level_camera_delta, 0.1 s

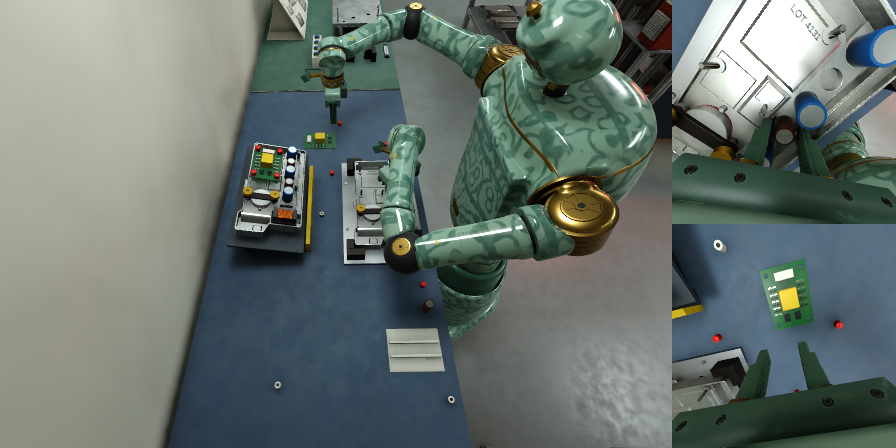R -18 690 887, 1 100 -1, 0 1 100, 37. L 168 751 597, 0 100 -1, 86 0 50, 32. Base. Camera 819, -1 84 55, 100 1 0

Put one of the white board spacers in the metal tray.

R499500491500500501500 L501488500500500500506 B500500500
